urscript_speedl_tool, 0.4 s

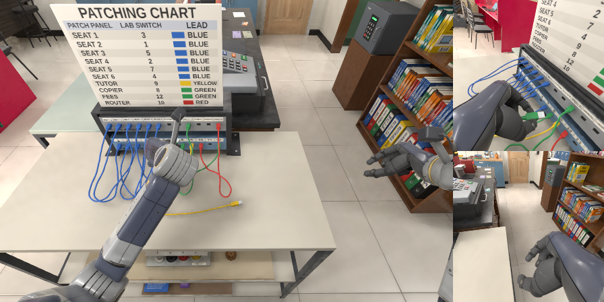R 366 432 345, -45 85 28, 53 0 85, 15, tips 15 26 124, 15 68 126, 6 43 74, -10 40 66, -21 39 60. L -159 462 450, 22 68 70, 96 -4 -27, 1, tips 14 -35 124, 17 -57 125, 7 -45 63, -10 -43 56, -22 -42 51. Base. Head 0 47. Camera 1493, 0 73 68, 100 0 0

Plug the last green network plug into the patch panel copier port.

speedl(in_tool([0.000, 0.000, 0.000, 0.00, 0.00, 0.00]), a=5) # right
rq_move(214) # right
set_thumb([0.000, 0.000, 0.000]) # right
set_index([0.000, 0.000, 0.000]) # right
set_middle([0.000, 0.000, 0.000]) # right
set_ring([0.000, 0.000, 0.000]) # right
set_little([0.000, 0.000, 0.000]) # right
speedl(in_tool([0.011, -0.007, 0.015, 0.05, -0.03, -0.06]), a=5) # left
rq_move(255) # left
set_thumb([0.000, 0.000, 0.000]) # left
set_index([0.000, 0.000, 0.000]) # left
set_middle([0.000, 0.000, 0.000]) # left
set_ring([0.000, 0.000, 0.000]) # left
set_little([0.000, 0.000, 0.000]) # left
set_base([0.000, 0.000, 0.000])
set_head([0.00, 0.00])
